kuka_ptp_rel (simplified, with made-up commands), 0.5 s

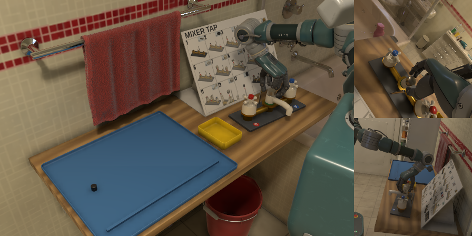R joints 104 73 -119 72 -87 114 -9, 387 -549 93, 0 0 -100, -99 -10 0, 36, tips 15 21 125, 24 72 125, 6 72 125, -10 40 64, -22 39 57. Torso joints 630. Base. Camera 49 486 698, 48 -67 -57, -81 -58 1

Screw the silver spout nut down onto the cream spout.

PTP_REL {A1 3.64, A2 3.36, A3 -2.54, A4 11.33, A5 -12.26, A6 -2.90, A7 -16.04}
GRIP(35.7)
SET_index({index_x -1.0, index_y -0.1, index_z 0.0})
SET_ring({ring_x 0.0, ring_y -0.2, ring_z 1.3})
SET_little({little_x 0.2, little_y 0.3, little_z 1.1})
SET_torso({t1 1.3})
